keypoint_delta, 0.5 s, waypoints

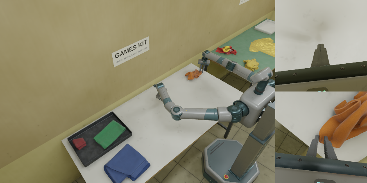R 683 1610 1964, -5 100 1, -97 -5 25, 20. L 170 1566 1465, 14 96 23, 64 -26 72, 0. Base. Camera 1625, -4 70 72, 100 6 0

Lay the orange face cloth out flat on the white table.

R495502501494500502506501499 L500500500503499504497502497 B500500500
